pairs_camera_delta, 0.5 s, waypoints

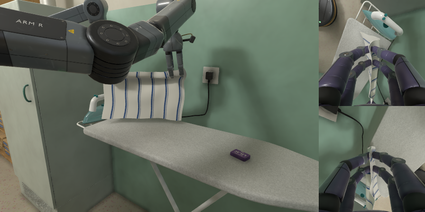R 78 -147 868, 17 84 51, -9 53 -85, 0, tips 21 -7 177, 22 8 176, -22 7 176, -22 -9 177. L -239 -162 901, 5 85 53, 12 -53 84, 0, tips 21 7 176, 22 -6 176, -22 -7 177, -22 10 177. Camera 1240, 1 -96 -27

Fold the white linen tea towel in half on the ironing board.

R: position x=-35 y=-35 z=+63 rotation rx=+1.1 ry=-17.3 rz=-11.9 thumb thumb_x=+1 thumb_y=+33 thumb_z=-19 index index_x=+0 index_y=-42 index_z=-27 middle middle_x=+0 middle_y=-42 middle_z=-29 ring ring_x=+0 ring_y=+43 ring_z=-28 | L: position x=-33 y=-6 z=-51 rotation rx=-0.3 ry=-21.1 rz=-5.1 thumb thumb_x=+1 thumb_y=-29 thumb_z=-17 index index_x=+0 index_y=+42 index_z=-29 middle middle_x=+0 middle_y=+42 middle_z=-28 ring ring_x=+0 ring_y=-42 ring_z=-28
